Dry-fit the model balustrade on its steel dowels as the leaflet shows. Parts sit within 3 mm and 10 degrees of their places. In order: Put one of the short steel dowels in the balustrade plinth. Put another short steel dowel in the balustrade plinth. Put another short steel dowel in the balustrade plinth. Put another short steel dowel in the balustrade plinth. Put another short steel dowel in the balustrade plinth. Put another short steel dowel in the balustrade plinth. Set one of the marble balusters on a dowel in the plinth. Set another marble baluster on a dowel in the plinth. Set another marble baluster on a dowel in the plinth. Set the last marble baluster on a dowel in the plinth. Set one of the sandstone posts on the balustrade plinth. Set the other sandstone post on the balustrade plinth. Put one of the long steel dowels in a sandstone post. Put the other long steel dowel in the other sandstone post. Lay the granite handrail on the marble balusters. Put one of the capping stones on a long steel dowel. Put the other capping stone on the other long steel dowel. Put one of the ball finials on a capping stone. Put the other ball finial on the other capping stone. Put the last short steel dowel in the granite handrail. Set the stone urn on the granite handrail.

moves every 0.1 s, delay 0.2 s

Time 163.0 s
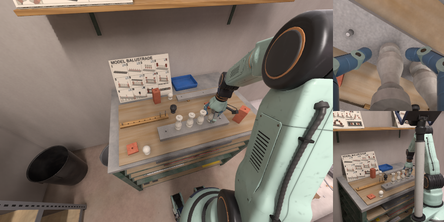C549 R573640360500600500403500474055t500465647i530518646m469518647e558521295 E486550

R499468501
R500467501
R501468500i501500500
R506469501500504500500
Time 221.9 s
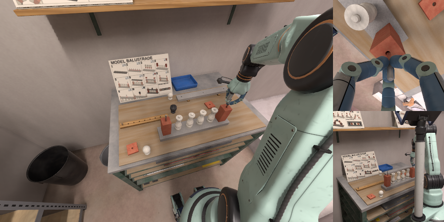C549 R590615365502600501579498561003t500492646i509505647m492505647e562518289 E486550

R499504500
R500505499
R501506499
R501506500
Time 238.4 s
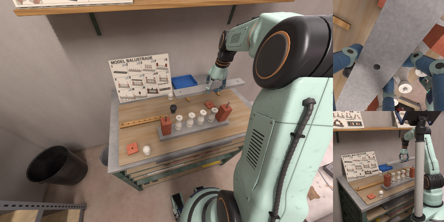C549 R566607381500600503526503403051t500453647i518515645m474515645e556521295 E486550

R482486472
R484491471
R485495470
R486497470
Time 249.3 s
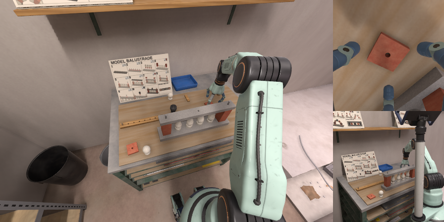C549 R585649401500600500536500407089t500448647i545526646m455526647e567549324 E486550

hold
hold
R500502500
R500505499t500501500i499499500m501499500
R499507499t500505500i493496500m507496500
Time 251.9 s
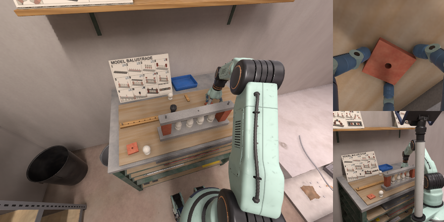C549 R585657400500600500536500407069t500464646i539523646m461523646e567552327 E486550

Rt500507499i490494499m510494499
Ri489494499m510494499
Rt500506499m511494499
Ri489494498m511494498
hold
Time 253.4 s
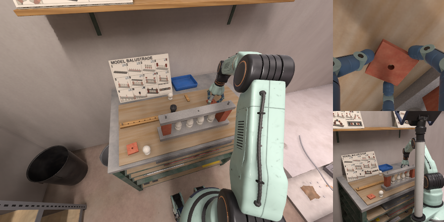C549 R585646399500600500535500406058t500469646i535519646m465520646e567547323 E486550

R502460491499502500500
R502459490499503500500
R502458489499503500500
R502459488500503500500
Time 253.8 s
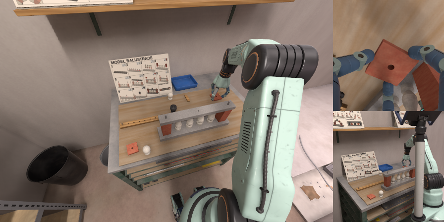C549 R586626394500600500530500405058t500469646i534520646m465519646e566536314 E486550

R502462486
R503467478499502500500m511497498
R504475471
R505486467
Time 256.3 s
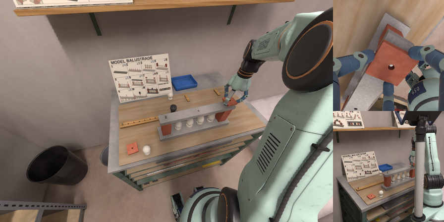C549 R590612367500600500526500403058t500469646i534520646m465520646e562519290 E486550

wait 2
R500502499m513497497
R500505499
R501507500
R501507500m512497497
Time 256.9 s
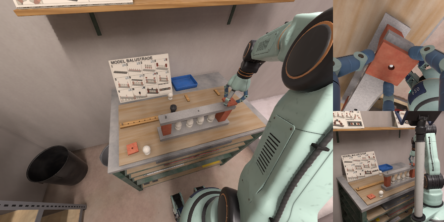C549 R590613367500600500526500403058t500469646i534520646m465520646e562519290 E486550

R500506500i488497497
R500505499
R500503499
Rt500503499
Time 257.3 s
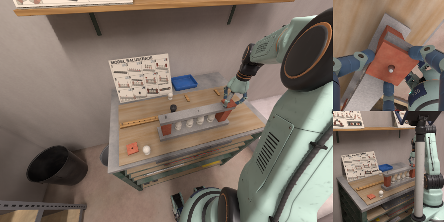C549 R590616367500600500526500403058t500470646i534520646m465520646e563519291 E486550

R500500500m512497498
hold
Ri491497498m509498498
Rt500501500i497499500m503499500
Rt500499500i501501500m499501500
Rt500497500i503502500m497502500
Rt500495500i504503500m496503500
Rt500482500i512507500m488507500
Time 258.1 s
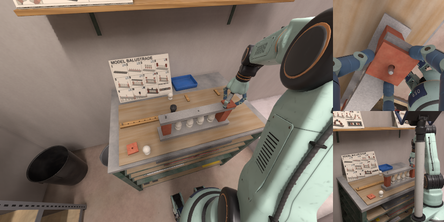C549 R590617366500600500526500403059t500469646i535521646m464521646e563519291 E486550

Ri509505500m487507500
Rt500488500i503502500m487507499
Ri499499500m492504499
Rm502499500
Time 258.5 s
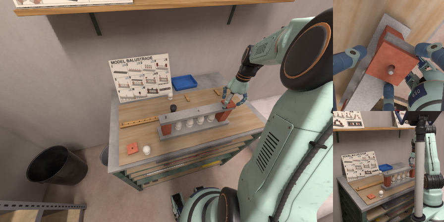C549 R590617366500600500526500403087t500452646i545526647m453527647e563519291 E486550

Rm507496501
hold
hold
Rm504498500
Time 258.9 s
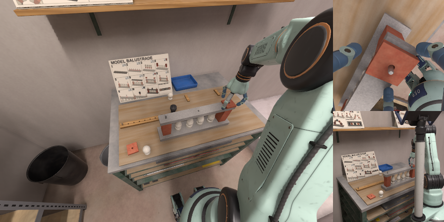C549 R590617366500600500526500403088t500450646i544525647m452528646e563519291 E486550

hold
hold
R500497500m502499500
R500492500
R500484499m500499500
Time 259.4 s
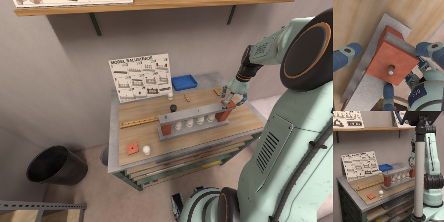C549 R590616366500600500526500403084t500450646i544525647m457525647e563519291 E486550

R498479498m499500500
R492480496500495500500
R484486494500489500500m499501500
R478494492500485500500
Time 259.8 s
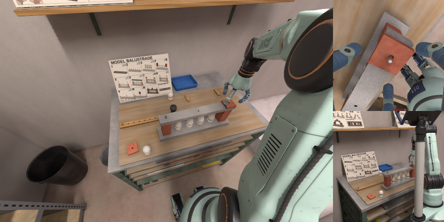C549 R589608365500600500529500404084t500450646i544525647m457524647e561517288 E486550

R475498492500483500500
R473500491500482500500
R472500490500482501500
R473500490500482501500
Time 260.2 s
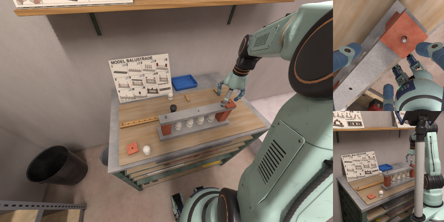C549 R578607362501600500551500414084t500450646i544525647m457525647e557515282 E486550

R474500490500482500500
R474500490499482500500
R474500490499482500500
R473500491500482501500
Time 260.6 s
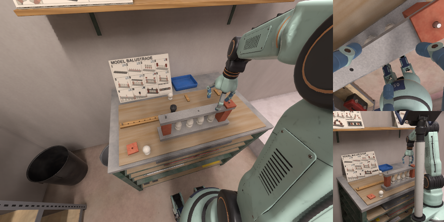C549 R567607358501600500572499431084t500450646i544525647m457525647e554513277 E486550

R473500491500482501500
R472499490500482501500
R472499490500482500500
R473500490500482500500
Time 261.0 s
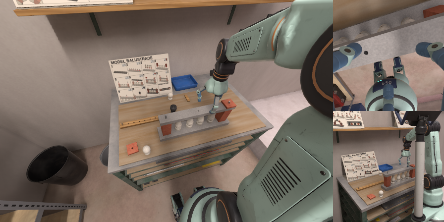C549 R556607354501600500587500450084t500450646i544525647m457525647e552512274 E486550

R474500491499482501500
R474500491499482501500
R473500491500482501500
R473500491500482500500
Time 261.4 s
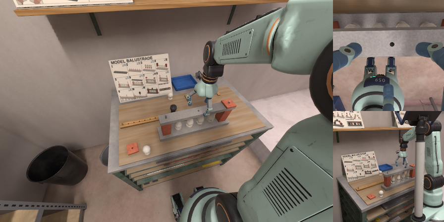C549 R543607349501600500598499479084t500450646i544525647m457525647e551511269 E486550

R473500490500482500500
R474500490500483501500
R474500490500482501500
R473500490499482501500
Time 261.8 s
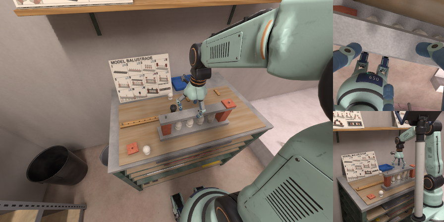C549 R531607345501600500600499506084t500450646i544525647m457525647e550510267 E486550

R473500490499482500500
R474501490500482500500
R474501490500482501500
R474500490500482501500
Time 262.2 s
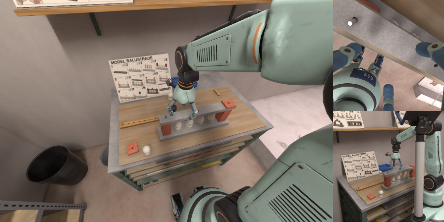C549 R521607341501600500595499530084t500450646i544525647m457525647e549510266 E486550

R474500491500482501500
R473501491499483501500
R472501491499482500500
R473500491500482500500
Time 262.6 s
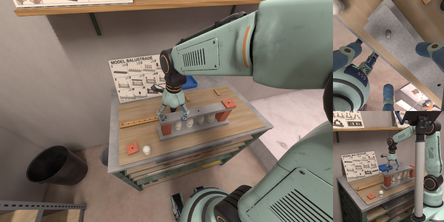C549 R509607337500600500584499555084t500450646i544525647m457525647e548510266 E486550

R474499491500482501500
R473499490500482501500
R473500490500482501500
R472500491500482500500
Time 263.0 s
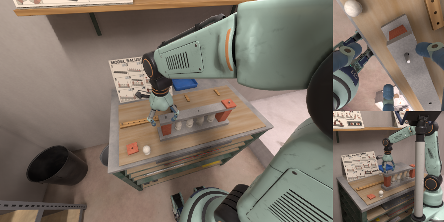C549 R496607332501600500563499578084t500450646i544525647m457525647e545511269 E486550

R473500492499482500500
R474500492499482501500
R475502491500483501500
R475504490500482501500
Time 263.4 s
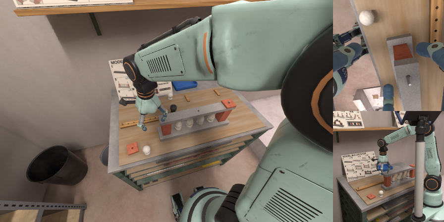C549 R486607329501600500542500591084t500450646i544525647m457525647e542512271 E486550

R475508490500482500500
R475513490500482500500
R475518490500482501500
R477524491500482501500
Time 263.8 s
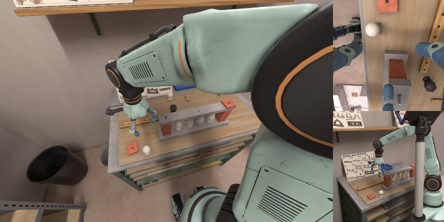C549 R475609325501600500516499599084t500450646i544525647m457525647e537513273 E486550

R479530492500482500500
R479536493500482500500
R480539494500483501500
R482539495500484501500
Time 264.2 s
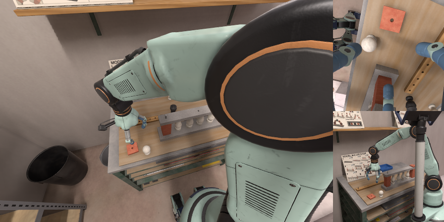C549 R465621321501600500489500599084t500450646i544525647m457525647e529517277 E486550

R485538496500486501500
R490534496500491500500
R495528497500495500500
R498524498
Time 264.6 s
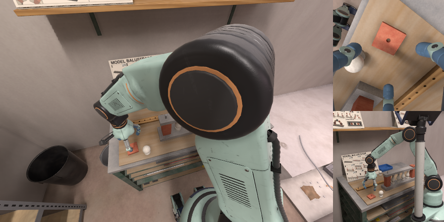C549 R457638319500600500467500595084t500450646i544525647m457525647e518523282 E486550

R500521499
R500518500
R500518501
R500518501
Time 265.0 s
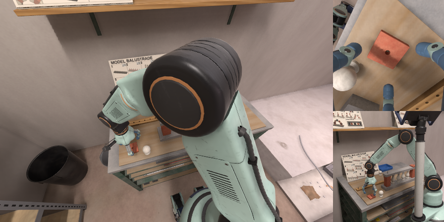C549 R457648318500600500465500594084t500450646i544525647m457525647e513527285 E486550

R501518500
R500514500
R500511500
hold
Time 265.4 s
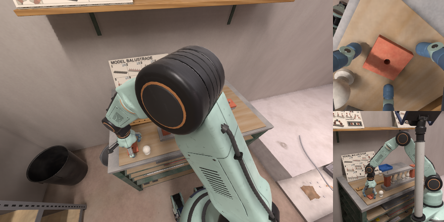C549 R457656318500600500465500594084t500450646i544525647m457525647e509531288 E486550

hold
hold
hold
hold
hold
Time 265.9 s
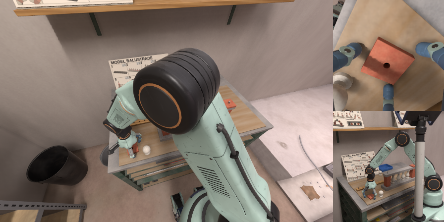C549 R456657319500600501465499594084t500450646i544525646m457525646e508531289 E486550

hold
hold
hold
hold
Ri499500500
hold
hold
Ri499500501
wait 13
Ri499500500
hold
hold
hold
hold
Ri500499500
hold
Rm501500501
hold
Rm501500500
hold
Rt500502500i498499500m502499500
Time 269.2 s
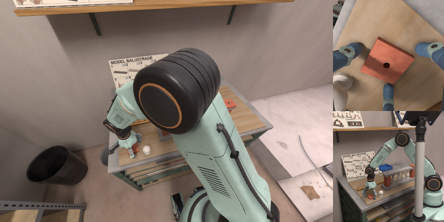C549 R457657319500600501465499594084t500450646i543525647m457525647e508531288 E486550

R500502499t500505500i495498500m504498500
R501502498
Rt500505500
Rt500505500i496497500m504497500
Ri496497500m504497500
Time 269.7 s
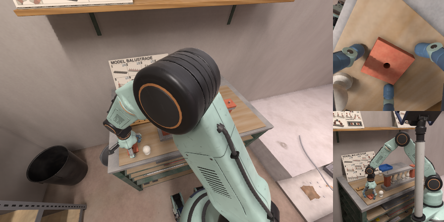C549 R457657318500600501465499594079t500455646i542524646m457525647e508531288 E486550

Rt500504500i500499500m500499500
Rt500504500
Rt500504500
Rt500504500
Rt500504500
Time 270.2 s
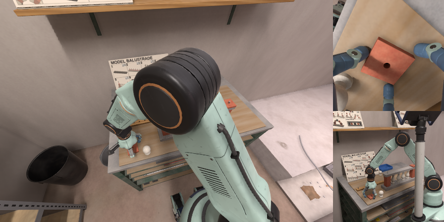C549 R457657318500600501465499594074t500462646i541524646m458525646e508531288 E486550

Rt500501500i498499500m502499500
Rt500504499i494496499m506496499
Rt500507498i489494499m511493499
Rt500508498i489493499m511493499
Rt500509499i490494499m510494499
Rt500507499i491495499m510495499
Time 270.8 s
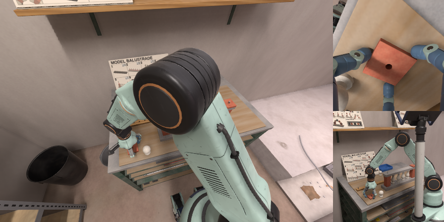C549 R457657318500600501465499594062t500466645i536521646m463521646e508531288 E486550

Rt500507499i490495498m511495498
Ri489495498
hold
Ri490496498
hold
hold
hold
hold
hold
hold
Ri489497498m511497498
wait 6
R500498499
R500494499
R500488500t500504499i488497498m512496498
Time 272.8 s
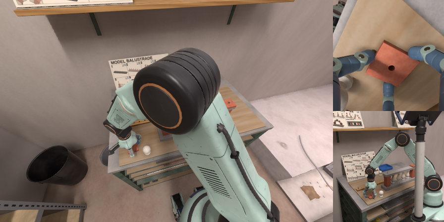C549 R457657318500600501465499594057t500470646i534520646m465520646e508531288 E486550

R501482501
R504476502
R507470503500501500500m513496498
R509464505500502500500
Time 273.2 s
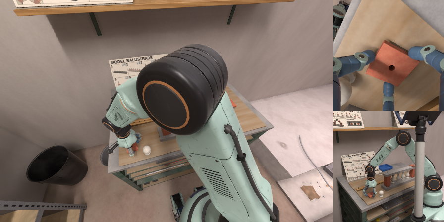C549 R457653318500600500465500594057t500471646i534520646m465520646e511529287 E486550

R511459506500503500500
R511457506499503500500i487496497m512497497
R511457506499503500500
R512457506500503499500
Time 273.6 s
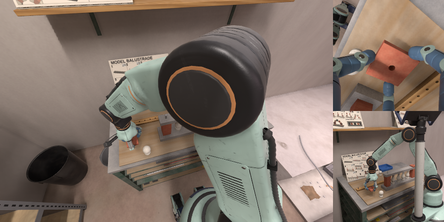C549 R461638320500600501467499594057t500471646i534520646m465521646e519522282 E486550

R513457506500503499500t500503499i488497497
R517460507
R522465510500502500500
R528474513i488497498
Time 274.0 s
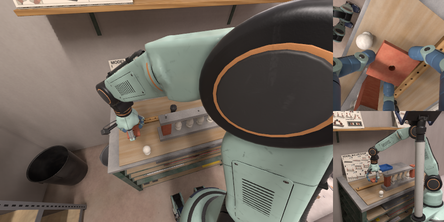C549 R467616323500600500472500596057t500471646i534520646m465521646e532516276 E486550

R533483516500501499500
R535492518500501499500
R536497519i487497497
R535500519
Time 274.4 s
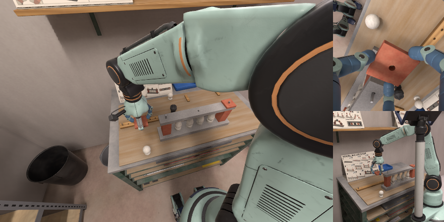C549 R478607328499600500474500596057t500471646i534520646m465521646e538513273 E486550

R536501519
R533501518m512498498
R528501515t500502500
R522504511
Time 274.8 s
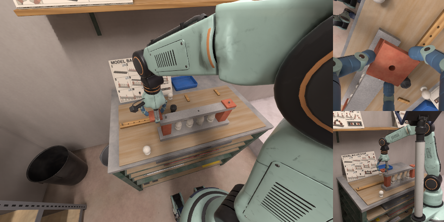C549 R493606336499600500474500597057t500471646i534520646m465521646e543512272 E486550

R514507507m513497497
R506509503t500502499
R502508500
Ri488498498m512498498
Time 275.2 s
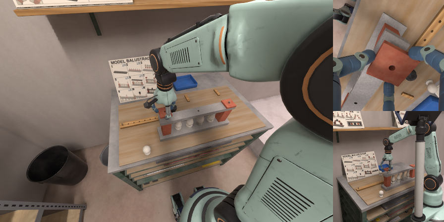C549 R503608341500600500474500597057t500471646i534520646m465521646e544512272 E486550

hold
hold
R500500498i487497497m513497497
R501500495
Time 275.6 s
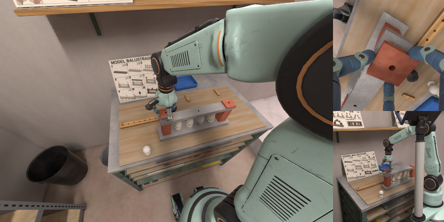C549 R504610341500600500474500597057t500471646i534521646m465521646e544512273 E486550

hold
R500500498m512497498
R500502500i488498498
R500503500
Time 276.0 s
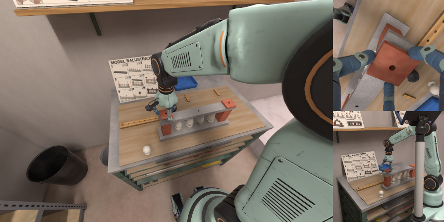C549 R504610340500600500474500597057t500471646i534521646m465521646e545512272 E486550

R500503500i487497497m513497497
R500502500
R500502500
R500502500m512497498
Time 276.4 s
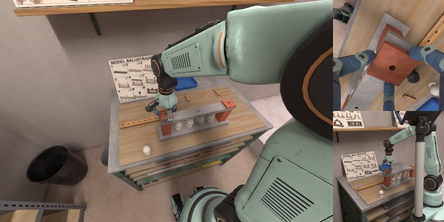C549 R504612340500600500474500597057t500471646i534521646m465521646e544512272 E486550

Ri488498498
hold
Ri487497497m513497497
hold
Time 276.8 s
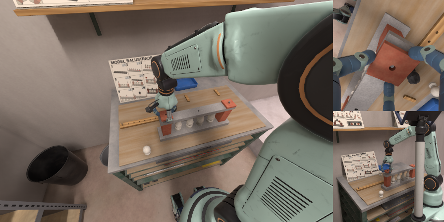C549 R504612340500600500474500597057t500471646i534521646m465521646e544512273 E486550

hold
R500502500m512497498
R500505499i488497498
R500507500
R500507500i487497497m513497497
R500507500
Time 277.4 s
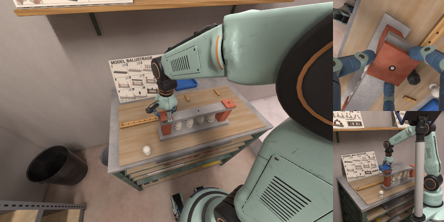C549 R504614340500600500474500597057t500471646i534521646m465521646e544512273 E486550

R500506500
Ri488497498m512497498
R500501500
hold
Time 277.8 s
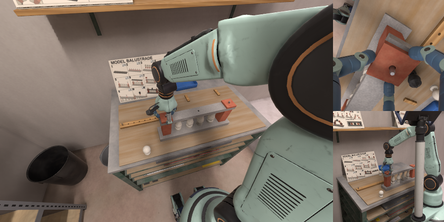C549 R504617340500600500474500597057t500471646i534521646m465521646e543513274 E486550

hold
Rt500501500i494499499m506499499
Rt500499500i499500500m501500500
Rt500498500i502501500m498501500
Rt500496500i504502500m497502500
Rt500485500i509505500m491505500
Rt500484501i511506500m489506500
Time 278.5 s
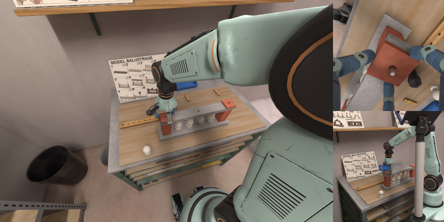C549 R504617340500600500474500597060t500470646i535521646m464521646e543513274 E486550

Ri505503500m488506500
Ri499499500m491505500
Rt500498500i497498500
hold
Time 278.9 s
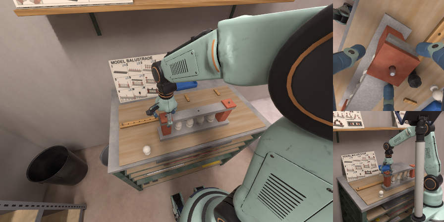C549 R504617340500600500474500597084t500454647i545526646m454527646e543513274 E486550

Rm499500500
Rm501499500
Rm502499500
R501498500m503498500
R501495500m504498500
R501488500m505497500
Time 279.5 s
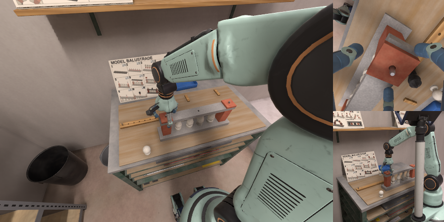C549 R504617340500600500474500597086t500452647i542524647m450529646e543513274 E486550

R500481500m506496500
R494480495t500501500i498499500m505497500
R485485486m505497500
R477491476t500503500i497498500m504498500
